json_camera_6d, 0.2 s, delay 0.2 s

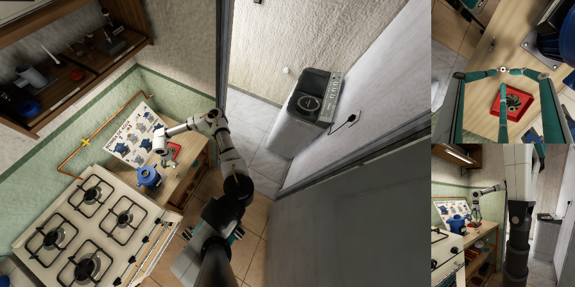R -313 147 1181, 0 45 89, -90 -39 20, 34, tips 0 -23 199, 20 12 199, -20 12 200. Base. Camera 1982, 0 -46 -89
{"arm": {"position": [-0.313, 0.147, 1.181], "rotation": [-0.441, 0.800, -0.406, -0.898, -0.391, 0.205], "gripper": 0.034, "thumb": [0.000, -0.023, 0.199], "index": [0.020, 0.012, 0.199], "middle": [-0.020, 0.012, 0.200]}, "base": [0.000, 0.000, 0.000]}

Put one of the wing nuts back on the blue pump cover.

{"arm": {"position": [-0.314, 0.156, 1.195], "rotation": [-0.440, 0.800, -0.407, -0.898, -0.392, 0.200], "gripper": 0.034, "thumb": [0.000, -0.024, 0.199], "index": [0.020, 0.011, 0.199], "middle": [-0.020, 0.012, 0.200]}, "base": [0.000, 0.000, 0.000]}
